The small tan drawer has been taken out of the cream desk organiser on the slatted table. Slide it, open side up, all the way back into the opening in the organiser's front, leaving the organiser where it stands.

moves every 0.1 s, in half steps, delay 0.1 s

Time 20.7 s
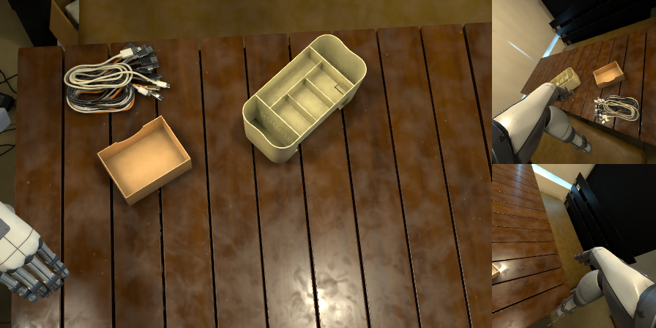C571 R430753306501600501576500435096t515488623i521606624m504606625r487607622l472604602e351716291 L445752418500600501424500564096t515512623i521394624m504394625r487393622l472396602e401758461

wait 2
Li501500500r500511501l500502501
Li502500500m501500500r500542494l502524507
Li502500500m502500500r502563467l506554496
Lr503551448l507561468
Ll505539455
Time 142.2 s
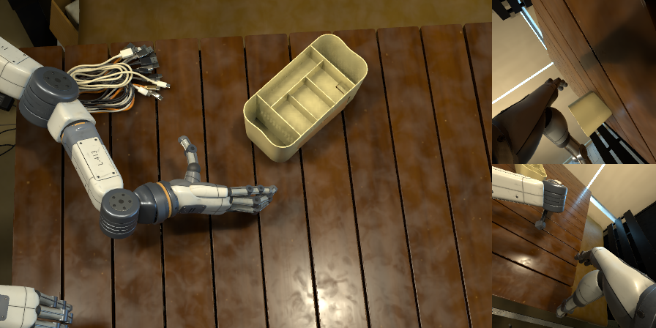C571 R421786289501600501600500495096t515488623i521606624m504606625r487607622l472604602e336762280 L496796350543525587416477548096t515536606i521371607m504370608r488369604l470377586e423788376

L492494496
hold
hold
hold
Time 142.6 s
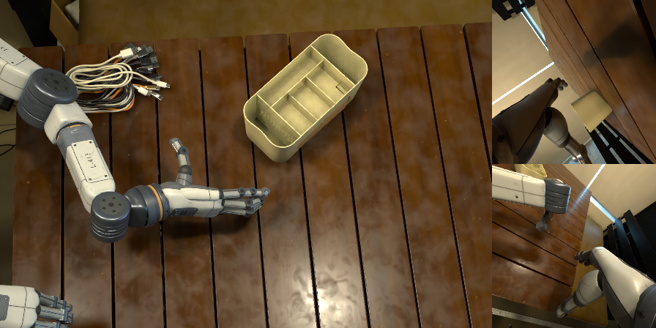C571 R421786289501600501600500495096t515488623i521606624m504606625r487607622l472604602e336762280 L494795349542525587415477548096t515536606i521371607m504370608r488369604l470377586e423787375

hold
hold
hold
hold
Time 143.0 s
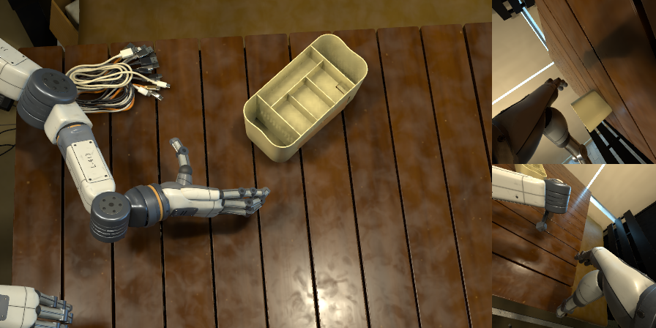C571 R421786289501600501600500495096t515488623i521606624m504606625r487607622l472604602e336762280 L494795349542525587415477548096t515536606i521371607m504370608r488369604l470377586e423787375

hold
hold
hold
hold
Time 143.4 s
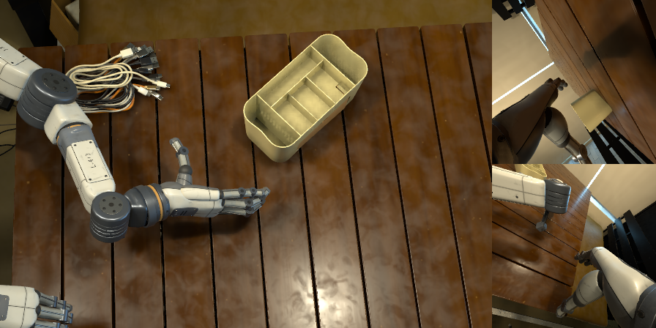C571 R421786289501600501600500495096t515488623i521606624m504606625r487607622l472604602e336762280 L494795349542525587415477548096t515536606i521371607m504370608r488369604l470377586e423787375

done
